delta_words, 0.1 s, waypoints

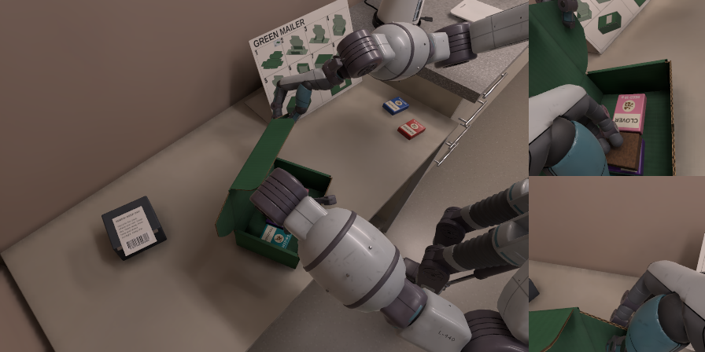R 51 642 643, -31 82 -48, -75 10 65, 0, tips 21 48 153, 30 66 154, 5 67 155. L 57 762 426, 10 99 -13, 14 -15 -98, 46, tips 22 -25 153, 30 -91 154, 6 -91 154. Base. Camera 1628, 0 81 59, 100 0 0

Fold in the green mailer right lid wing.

R right 4 down 1 near 9 tipaway 1 cw 9 tipright 1t501512496i500493497m501495498 L right 1 down 11 near 1 tipnear 1 tipright 1 open 10t500500500i500500500m500482505 B500500500
